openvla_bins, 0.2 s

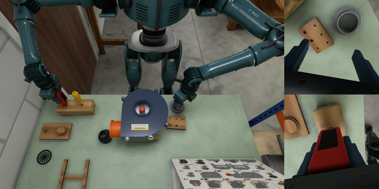R -419 14 816, 0 49 87, -2 -87 49, 42. L 196 36 799, 1 50 87, 77 -56 31, 79. Base. Camera 1635, -1 -50 -87

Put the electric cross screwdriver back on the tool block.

128 128 128 128 128 128 67 128 128 128 128 128 128 184 128 128 128
